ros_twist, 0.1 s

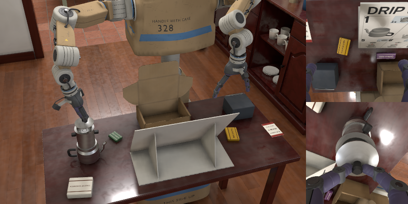R 378 -503 223, -8 20 -98, -93 -37 0, 12, tips 0 -14 146, 0 14 146. L 480 97 299, 0 0 -100, 0 -100 0, 126, tips 0 75 146, 0 -74 147. Base. Camera 1451 -526 1091, -76 23 -61, 28 96 0

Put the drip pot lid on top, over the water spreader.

right_twist: {linear: {x: 0.015, y: -0.002, z: -0.009}, angular: {x: 0.00, y: 0.00, z: 0.00}}
right_gripper: {position: 0.000}
right_thumb: {thumb_x: 0.000, thumb_y: 0.000, thumb_z: 0.000}
right_index: {index_x: 0.000, index_y: 0.000, index_z: 0.000}
left_twist: {linear: {x: 0.000, y: 0.000, z: 0.000}, angular: {x: 0.00, y: 0.00, z: 0.00}}
left_gripper: {position: 0.126}
left_thumb: {thumb_x: 0.000, thumb_y: 0.000, thumb_z: 0.000}
left_index: {index_x: 0.000, index_y: 0.000, index_z: 0.000}
cmd_vel: {linear: {x: 0.000, y: 0.000}, angular: {z: 0.00}}
